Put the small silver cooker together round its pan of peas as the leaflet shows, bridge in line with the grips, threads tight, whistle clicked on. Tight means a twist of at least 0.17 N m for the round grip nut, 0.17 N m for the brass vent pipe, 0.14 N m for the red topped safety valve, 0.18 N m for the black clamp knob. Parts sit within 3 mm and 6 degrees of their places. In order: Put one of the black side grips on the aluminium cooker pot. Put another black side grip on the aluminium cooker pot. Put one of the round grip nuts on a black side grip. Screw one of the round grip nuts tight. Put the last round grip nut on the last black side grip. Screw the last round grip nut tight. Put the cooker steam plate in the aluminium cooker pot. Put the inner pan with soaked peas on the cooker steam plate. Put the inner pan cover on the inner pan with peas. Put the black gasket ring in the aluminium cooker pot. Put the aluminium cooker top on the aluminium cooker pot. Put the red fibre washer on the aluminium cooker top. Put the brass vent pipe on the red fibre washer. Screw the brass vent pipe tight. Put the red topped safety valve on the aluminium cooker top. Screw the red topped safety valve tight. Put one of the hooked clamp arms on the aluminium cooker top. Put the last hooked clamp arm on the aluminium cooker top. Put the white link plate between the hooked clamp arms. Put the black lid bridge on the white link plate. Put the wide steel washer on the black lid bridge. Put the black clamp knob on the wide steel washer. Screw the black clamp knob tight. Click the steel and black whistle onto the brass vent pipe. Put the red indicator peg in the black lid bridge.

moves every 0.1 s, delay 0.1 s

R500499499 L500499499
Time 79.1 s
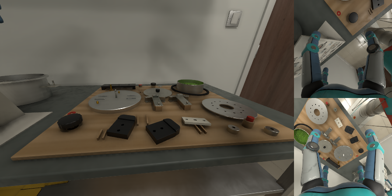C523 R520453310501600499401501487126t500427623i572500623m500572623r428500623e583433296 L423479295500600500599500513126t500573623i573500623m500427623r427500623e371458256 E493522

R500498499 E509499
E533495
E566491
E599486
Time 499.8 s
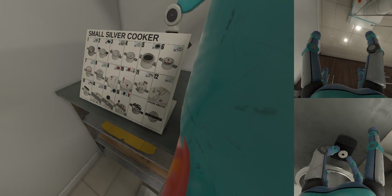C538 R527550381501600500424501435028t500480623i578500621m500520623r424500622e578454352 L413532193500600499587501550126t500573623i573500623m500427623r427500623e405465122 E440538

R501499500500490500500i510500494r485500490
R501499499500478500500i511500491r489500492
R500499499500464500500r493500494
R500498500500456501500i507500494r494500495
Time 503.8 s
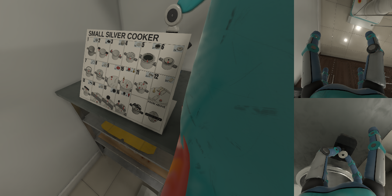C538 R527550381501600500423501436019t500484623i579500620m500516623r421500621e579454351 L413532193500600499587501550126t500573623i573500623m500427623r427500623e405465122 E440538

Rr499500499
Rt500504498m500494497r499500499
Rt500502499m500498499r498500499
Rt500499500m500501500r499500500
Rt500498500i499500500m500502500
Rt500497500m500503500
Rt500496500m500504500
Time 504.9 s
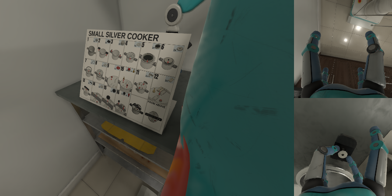C538 R527550381501600500423501436029t500479623i582500618m500521623r415500617e579453351 L413532193500600499587501550126t500573623i573500623m500427623r427500623e405465122 E440538

R500500500500485500500i509500493
R500499500500471500500i506500495
R500498500500459500500
R501498500500454500500r498500498
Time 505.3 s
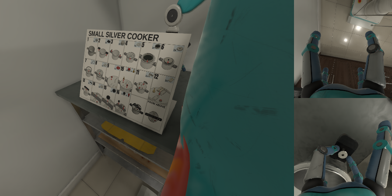C538 R527550381501600500441501419029t500479623i594500610m500521623r408500612e579454352 L413532193500600499587501550126t500573623i573500623m500427623r427500623e405465122 E440538

R501499500500455500500
R500499500500470500500r498500498
R500498500500488500500r498500498
hold
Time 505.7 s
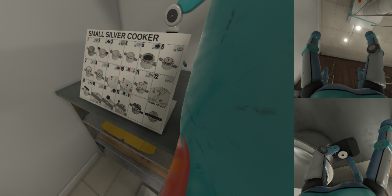C538 R528550381501600501496501400029t500479623i596500609m500521623r409500613e579454352 L413532193500600499587501550126t500573623i573500623m500427623r427500623e405465122 E440538

Rr497500497
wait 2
R500499500
R500500500
hold
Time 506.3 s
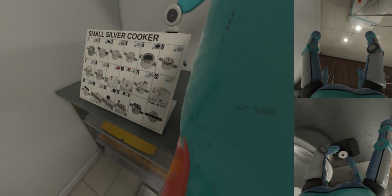C538 R527550381501600501498501400029t500479623i596500609m500521623r410500614e579454352 L413532193500600499587501550126t500573623i573500623m500427623r427500623e405465122 E440538

hold
hold
Rt500506500m500494500r493500494
hold
Rt500506500r494500495
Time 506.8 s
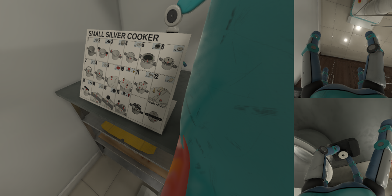C538 R527550381501600501498501400025t500482624i596500609m500519624r409500613e579454352 L413532193500600499587501550126t500573623i573500623m500427623r427500623e405465122 E440538

Rt500506500m500498500
Rt500504498m500493497
Rt500508495i496500503m500487493r501500501
Rt500511493i495500504m500481490r505500504
Ri495500504r507500506
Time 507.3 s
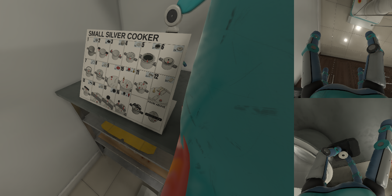C538 R527550381501600501498501400019t500485624i595500609m500517624r404500609e579454352 L413532193500600499587501550126t500573623i573500623m500427623r427500623e405465122 E440538

Rt500511494i495500504
R500498499i495500504r505500504
Ri494500504r505500504
Ri494500504
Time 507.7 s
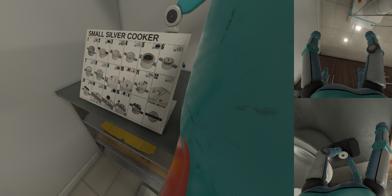C538 R527550381501600501498501400018t500485623i589500614m500516623r411500614e579455352 L413532193500600499587501550126t500573623i573500623m500427623r427500623e405465122 E440538

R500498499500508501500i494500504r503500502
R500497499500523501500i494500503
R501497499500534500500t500512494i494500503m500484492
R501498500500538500500i495500503r501500501
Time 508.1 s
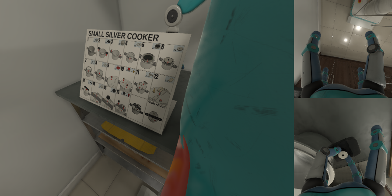C538 R527550380500600501483501402018t500485623i583500618m500515623r415500617e579454351 L413532193500600499587501550126t500573623i573500623m500427623r427500623e405465122 E440538

R500498500500538500500i495500503r502500501
R500497500500538500500
R501497500500531500500i498500501r501500500
R501497500500516500500
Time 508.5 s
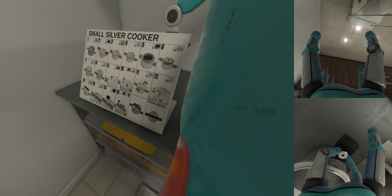C538 R527550381501600500432501426018t500485623i577500622m500516623r418500619e579454352 L413532193500600499587501550126t500573623i573500623m500427623r427500623e405465122 E440538

hold
hold
R500498500
hold
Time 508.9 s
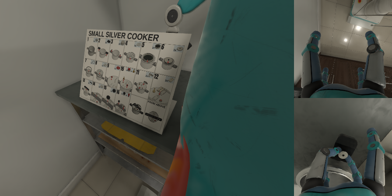C538 R527550381501600500423501437018t500485623i576500622m500516623r420500621e579454351 L413532193500600499587501550126t500573623i573500623m500427623r427500623e405465122 E440538

Rt500506497m500490496r498500499
Rt500501500m500499500r499500500
Rt500499500m500501500
Rt500498500m500503500
Rt500497499m500504499
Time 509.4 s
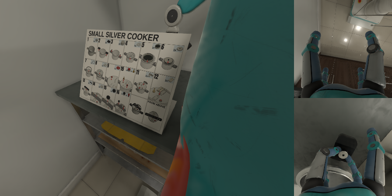C538 R527550381501600500423501437020t500484624i576500622m500517624r420500621e579454352 L413532193500600499587501550126t500573623i573500623m500427623r427500623e405465122 E440538

Rt500496499r501500501
Rt500497500i507500496r495500497
Rt500498500i512500493r492500495
R501498500500497500500r488500492
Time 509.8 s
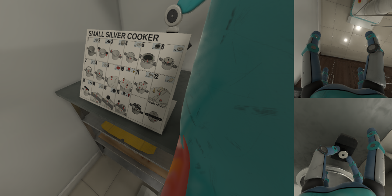C538 R527550381501600500423501437028t500480623i577500621m500521623r419500620e579454352 L413532193500600499587501550126t500573623i573500623m500427623r427500623e405465122 E440538

R501498499500490500500t500499500i511500493r492500494
R501498499500478500500i510500493
R500499500500464500500i508500494r494500495
R501499500500456500500
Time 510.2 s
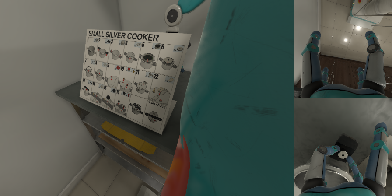C538 R527550381501600500435501424029t500479623i591500613m500521623r409500613e579454351 L413532193500600499587501550126t500573623i573500623m500427623r427500623e405465122 E440538

R501498500500453500500r495500496
R501498500501461500500
R501498500501479500500i501500499
hold
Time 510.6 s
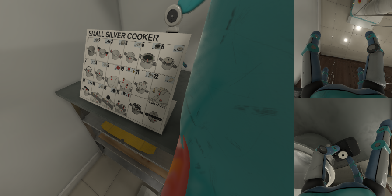C538 R528550381501600501492501400029t500479623i595500609m500521623r404500609e579454351 L413532192500600499587501550126t500573623i573500623m500427623r427500623e405465122 E440538

hold
R500499499t500503500m500497500
Rt500504500m500495500
Rt500504500
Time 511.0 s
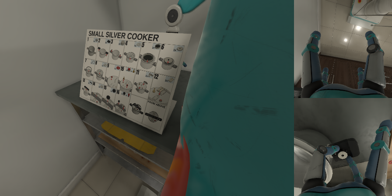C538 R528550381501600501498501400029t500479623i595500610m500521623r404500609e579454351 L413532193500600499587501550126t500573623i573500623m500427623r427500623e405465122 E440538

Rt500504500m500495500
Rt500504500m500497500
Rt500501500m500498499
Rt500504497i501500499m500492496r501500501
Rt500508495i498500502m500486493r503500503
Rt500511494i495500504m500483491r506500505
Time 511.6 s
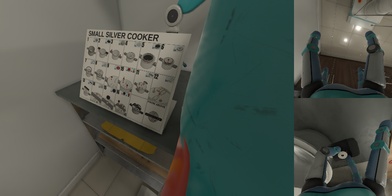C538 R528550380501600501497501400020t500483623i595500610m500517623r404500609e579454351 L413532193500600499587501550126t500573623i573500623m500427623r427500623e405465122 E440538

Ri494500505r507500505
Ri494500505r506500504
Ri495500504r505500504
R500498500500502500500i496500503r506500504
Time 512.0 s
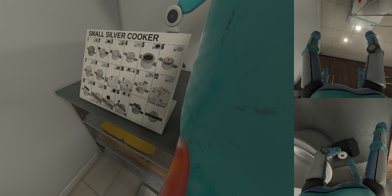C538 R528550380501600501497501400018t500484622i589500614m500516623r411500614e579454351 L413532193500600499587501550126t500573623i573500623m500427623r427500623e405465122 E440538

R500498500500515500500
R500498500500529500500
R500498500500536500500i499500501r505500503
R500498501500538500500
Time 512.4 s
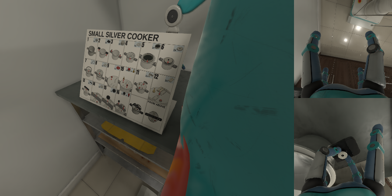C538 R528550380501600501476501403018t500485622i586500617m500516623r417500618e579454352 L413532193500600499587501550126t500573623i573500623m500427623r427500623e405465122 E440538

R500497501500538500500r505500502
R500497500500537501500
R500497500500524501500
R500497500500509500500r503500501
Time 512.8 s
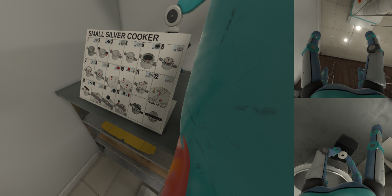C538 R527550381501600500427501431018t500485622i585500618m500516623r422500621e579454351 L413532193500600499587501550126t500573623i573500623m500427623r427500623e405465122 E440538

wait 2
Rt500508497m500487494
Rt500503499m500495498r499500500
Rt500499500m500501500
Rt500498500m500502500
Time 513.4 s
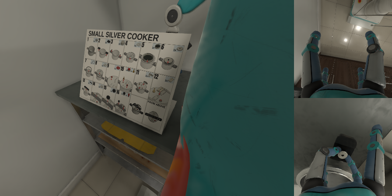C538 R527550381501600500422501437019t500484623i585500618m500516623r425500622e579454351 L413532193500600499587501550126t500573623i573500623m500427623r427500623e405465122 E440538

Rt500497499m500503499
hold
Rm500503500r499500499
Rt500499501i506500496r490500494
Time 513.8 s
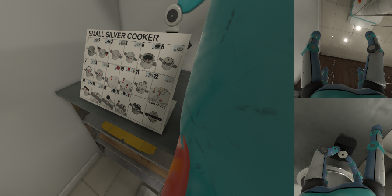C538 R527550381501600500422501437025t500481622i585500618m500519622r423500621e579454351 L413532193500600499587501550126t500573623i573500623m500427623r427500623e405465122 E440538

R501499499500499500500t500499501r488500493
R500499500500493500500t500499501r488500493
R500498500500485500500t500499500i505500496r491500494
R500498500500471500500i505500496r492500494
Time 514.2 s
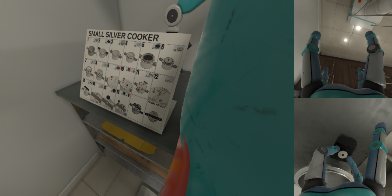C538 R527550381501600500427501431027t500480623i590500614m500520623r412500615e579454352 L413532193500600499587501550126t500573623i573500623m500427623r427500623e405465122 E440538

R500498499500459500500i505500496m500501500r493500495
R500499500500453500500i504500496
R501499500500454500500
R501499500500470500500
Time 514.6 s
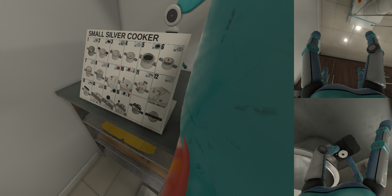C538 R527550381500600501479501402029t500479623i594500610m500521623r404500609e579454352 L413532193500600499587501550126t500573623i573500623m500427623r427500623e405465122 E440538

R500498499500489500500i503500497
Ri503500497
hold
Rt500503500m500498500
Rt500504500m500496500
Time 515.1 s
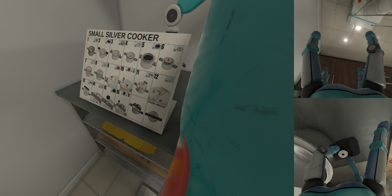C538 R527550381500600501497501400029t500479623i593500612m500521623r404500609e579454352 L413532193500600499587501550126t500573623i573500623m500427623r427500623e405465122 E440538

Rt500504500
Rt500504500m500496500
Rt500499500m500496500
Rm500496500
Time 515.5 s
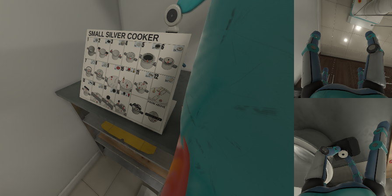C538 R527550381500600501497501400022t500482623i593500612m500517623r404500609e579454352 L413532193500600499587501550126t500573623i573500623m500427623r427500623e405465122 E440538

Rt500501500m500499500
R501499500t500507498i503500497m500494497
Rt500511496i501500500m500489494r503500503
Rt500513494i498500502m500484491r505500504
R501498500500502500500i496500503r505500504
R501498499500514500500i495500504r505500504
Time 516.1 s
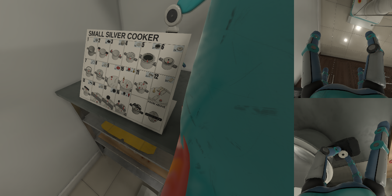C538 R527550381500600501497501400018t500484623i592500612m500515622r406500611e579454352 L413532193500600499587501550126t500573623i573500623m500427623r427500623e405465122 E440538

R501499499500529500500i495500504m500484492r505500504
R501499500500536500500i495500503r505500504
R501498500500538500500i497500502r506500504
R501498499500538500500
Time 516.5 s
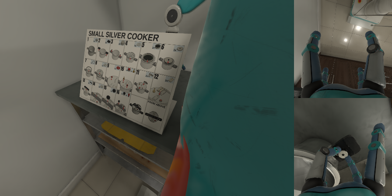C538 R527550381501600501462501407018t500484623i587500616m500515622r412500615e579454352 L413532192500600499587501550126t500573623i573500623m500427623r427500623e405465122 E440538

R501498499500536500500i496500502
R501498499500524500500i496500502r503500502
Rr504500502
Ri496500502
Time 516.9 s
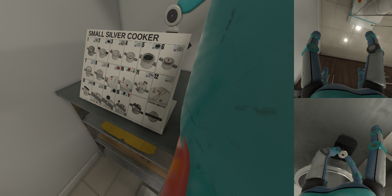C538 R527550381501600500423501436018t500484623i582500619m500515622r416500618e579454351 L413532192500600499587501550126t500573623i573500623m500427623r427500623e405465122 E440538

hold
Rt500509496m500487494
Rt500504499i501500500m500495498
Rt500499500i502500499m500501500r499500500
Rt500498500m500502500
Rt500497500m500503500
Rt500497500m500503500
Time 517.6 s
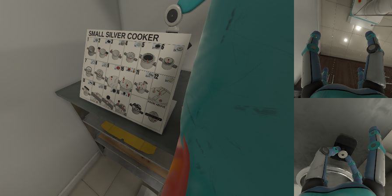C538 R527550381501600500423501437021t500482624i580500620m500517623r419500620e579454351 L413532193500600499587501550126t500573623i573500623m500427623r427500623e405465122 E440538

hold
Ri507500495m500502500r494500496
Ri511500493m500502500r493500495
Ri511500492r492500495
Ri509500493r491500494
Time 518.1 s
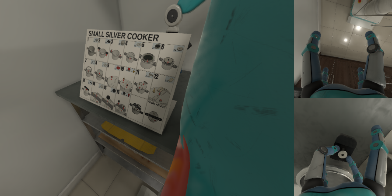C538 R527550381501600500423501436027t500479624i586500616m500520623r416500618e579454351 L413532193500600499587501550126t500573623i573500623m500427623r427500623e405465122 E440538

R500498501500493500500i505500496r491500493
R500498501500484500500r495500495
R500498500500471500500i505500496
R501498500500459500500r497500497
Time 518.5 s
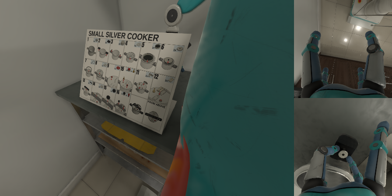C538 R527550381501600500431501428028t500479624i593500611m500521623r407500611e579454352 L413532193500600499587501550126t500573623i573500623m500427623r427500623e405465122 E440538

R501499500500454500500r498500498
R500499500500455500500r496500496
R500498499500470500500
hold
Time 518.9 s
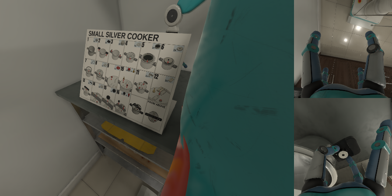C538 R527550381501600501487501401028t500479624i595500609m500521623r408500612e579455352 L413532193500600499587501550126t500573623i573500623m500427623r427500623e405465122 E440538

R500498500500498500500
hold
hold
Rt500504499m500497500
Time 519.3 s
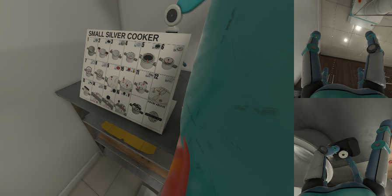C538 R527550381501600501498501400028t500479624i595500609m500521623r408500612e579455352 L413532193500600499587501550126t500573623i573500623m500427623r427500623e405465122 E440538

R501499499t500506499m500495500
Rt500506500
Rt500504500m500495500
Rt500501499m500497499
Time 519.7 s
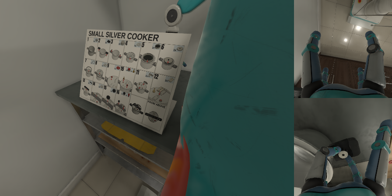C538 R527550381501600501498501400021t500484624i595500609m500518624r408500612e579455352 L413532193500600499587501550126t500573623i573500623m500427623r427500623e405465122 E440538

Rt500505497i499500500m500491496r497500497
Rt500510494i497500503m500485492r500500499
Rt500512494i494500505m500484491r503500502
R501499499500502500500i494500505r504500503
R501498499500515500500i494500504r503500502
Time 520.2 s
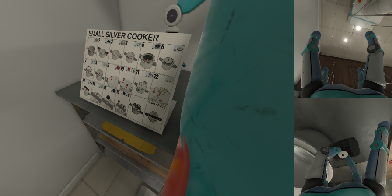C538 R527550381501600501498501400018t500485623i592500612m500516623r411500614e579455352 L413532193500600499587501550126t500573623i573500623m500427623r427500623e405465122 E440538

R501498499500529500500i495500503r501500501
R501498500500536500500i497500502m500485493
R501498500500538500500i495500503r499500499
R500498500500538500500i494500503
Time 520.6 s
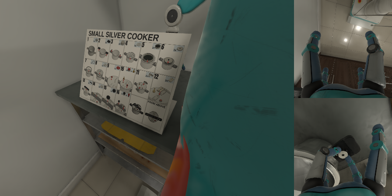C538 R527550381501600500463501407018t500485623i586500617m500516622r415500618e579454351 L413532192500600499587501550126t500573623i573500623m500427623r427500623e405465122 E440538

R500499500500536500500
R500498500500524500500i496500502m500485492r503500502
Ri495500502r504500502
hold
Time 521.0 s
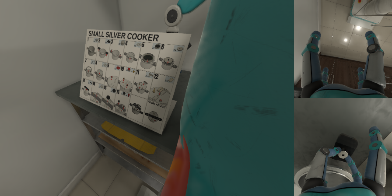C538 R527550381501600500423501436018t500485622i580500620m500516623r415500617e579455352 L413532193500600499587501550126t500573623i573500623m500427623r427500623e405465122 E440538

hold
Rt500506497i500500501m500491496r499500500
Rt500501500i502500499m500499500r498500499
Rt500499500i502500499m500501500
Rt500497500m500503500
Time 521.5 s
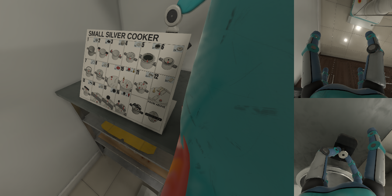C538 R527550381501600500423501436019t500484623i577500621m500516623r417500619e579455352 L413532193500600499587501550126t500573623i573500623m500427623r427500623e405465122 E440538

R501499499t500497499m500503499r497500498
hold
Rt500498500i505500498m500502500
Ri510500494m500502501r490500493
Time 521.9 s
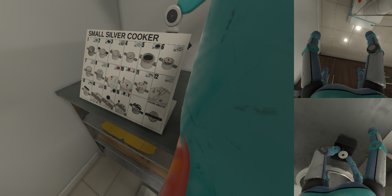C538 R527550381501600500423501436025t500481622i578500621m500519622r419500620e579455352 L413532193500600499587501550126t500573623i573500623m500427623r427500623e405465122 E440538

R500498500500497500500t500498501i511500493r492500494
R500498500500489500500i511500492r487500490
R500499500500478500500i509500494r490500492
R501499500500465500500i506500495r491500493
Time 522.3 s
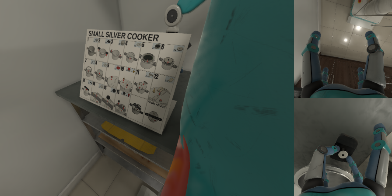C538 R527550381501600500428501431028t500479623i589500614m500521623r413500616e579455352 L413532193500600499587501550126t500573623i573500623m500427623r427500623e405465122 E440538

R501498500500456500500i504500497r494500495
R501498500500452500500r497500497
R500498500500461500500i502500498r497500498
R500498500500480500500
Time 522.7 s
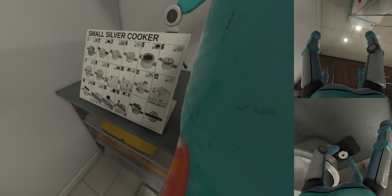C538 R527550381501600501480501402029t500479623i596500609m500521623r405500610e579455352 L413532192500600499587501550126t500573623i573500623m500427623r427500623e405465122 E440538

hold
hold
R501498499500500501500t500503500m500496500
Rt500505500m500495500
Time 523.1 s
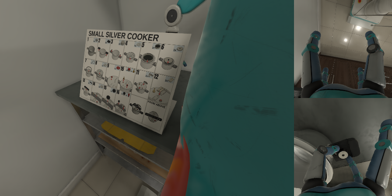C538 R527550381501600501498501400029t500479623i596500608m500521623r405500610e579455352 L413532193500600499587501550126t500573623i573500623m500427623r427500623e405465122 E440538

Rt500505500m500495500
R500499500t500505500m500494500
Rt500502500m500498500
Rt500504497i499500501m500492496r499500499
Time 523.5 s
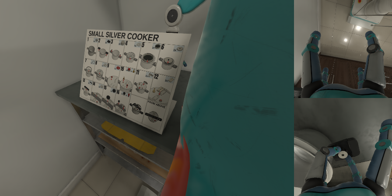C538 R527550381500600501498501400020t500484624i596500608m500517624r405500610e579454352 L413532193500600499587501550126t500573623i573500623m500427623r427500623e405465122 E440538

Rt500508495i497500502m500486492r502500501
Rt500511494i495500504m500482490r505500504
Ri495500504m500483491r506500505
Ri495500504r505500503
Ri495500504r503500502
